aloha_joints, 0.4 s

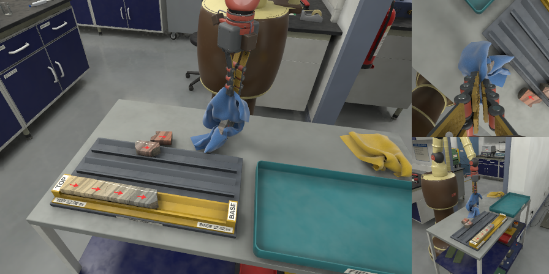R joints 1 14 32 109 0 25 -48, 491 -5 213, 0 0 -100, 74 -67 0, 2. Torso joints 352. Base. Camera 1110 5 583, -74 -9 -67, -15 99 3
[0.012, 0.237, 0.554, 1.909, -0.006, 0.435, -0.841, 0.02, 0.352, 0.000, 0.000, 0.000]

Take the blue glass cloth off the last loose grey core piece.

[0.007, 0.192, 0.573, 1.969, 0.006, 0.408, -0.541, 0.00, 0.352, 0.000, 0.000, 0.000]
